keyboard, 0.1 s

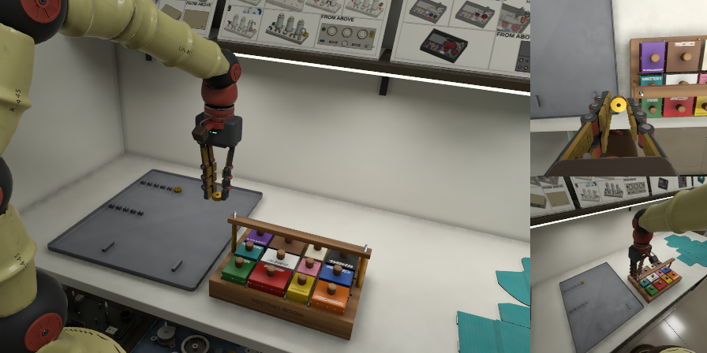R -81 468 853, -1 100 0, 94 1 -34, 23. Base. Camera 1545, 3 45 89, 100 -6 0

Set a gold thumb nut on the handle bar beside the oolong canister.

> d14 f4 s4 x23
